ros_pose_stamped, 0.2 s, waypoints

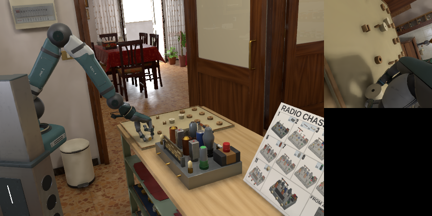R 254 -452 846, -24 -29 -93, 77 -63 0, 12, tips 15 29 124, 16 67 125, 6 45 63. Base. Camera -973 -884 1422, 91 26 -32, 25 -97 -8
pose: {position: {x: 0.2538, y: -0.4521, z: 0.8456}, orientation: {x: 0.887, y: 0.419, z: -0.174, w: 0.083}}
gripper: {position: 0.0120}
thumb: {thumb_x: 0.0152, thumb_y: 0.0288, thumb_z: 0.1240}
index: {index_x: 0.0160, index_y: 0.0669, index_z: 0.1248}
middle: {middle_x: 0.0064, middle_y: 0.0448, middle_z: 0.0629}
base: {forward: 0.0000, left: 0.0000, turn_left: 0.000}

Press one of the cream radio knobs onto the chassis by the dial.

pose: {position: {x: 0.2543, y: -0.4540, z: 0.8456}, orientation: {x: 0.909, y: 0.386, z: -0.145, w: 0.066}}
gripper: {position: 0.0000}
thumb: {thumb_x: 0.0155, thumb_y: 0.0371, thumb_z: 0.1220}
index: {index_x: 0.0170, index_y: 0.0583, index_z: 0.1227}
middle: {middle_x: 0.0064, middle_y: 0.0449, middle_z: 0.0628}
base: {forward: 0.0002, left: 0.0000, turn_left: 0.000}
